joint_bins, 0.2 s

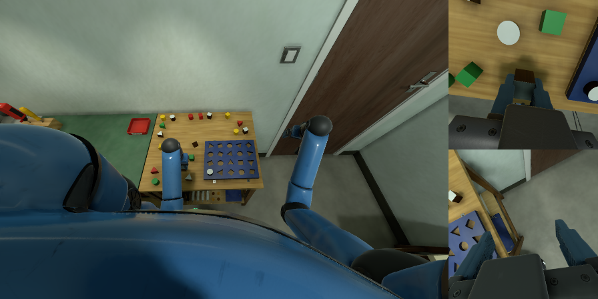R joints 0 17 113 0 -104 0, 586 -214 1030, 43 0 -90, 0 -100 0, 94. L joints 21 -9 116 0 -107 -6, 356 324 863, 0 1 -100, 26 -97 -1, 28. Torso joints 728. Base. Camera 94 17 1636, 48 13 -87, 25 -97 0

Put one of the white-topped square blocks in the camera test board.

128 128 128 128 128 128 255 102 135 125 129 124 180 0 128 128 128 128
